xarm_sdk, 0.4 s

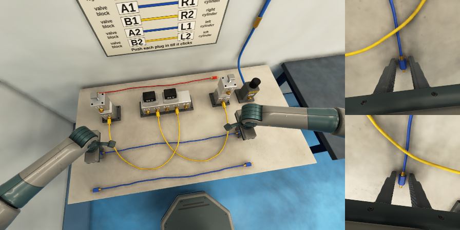R 571 -246 14, 0 -20 -98, 100 0 0, 31. L 570 468 16, 0 20 -98, -100 -1 0, 31. Base. Camera 387 121 797, 39 -4 -92, -14 -99 -1
right.set_servo_cartesian([570.6, -246.2, 14.5, -180.0, 11.6, 89.7])
right.set_gripper_position(206)
left.set_servo_cartesian([569.9, 468.1, 15.8, -179.9, 11.5, -89.5])
left.set_gripper_position(206)
base.move(0.0, 0.0, 0.0)

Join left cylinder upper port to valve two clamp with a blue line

right.set_servo_cartesian([570.7, -246.0, 14.3, -179.9, 11.6, 89.7])
right.set_gripper_position(0)
left.set_servo_cartesian([569.2, 467.8, 15.4, -179.9, 11.5, -89.5])
left.set_gripper_position(0)
base.move(-0.1, 0.0, 0.0)
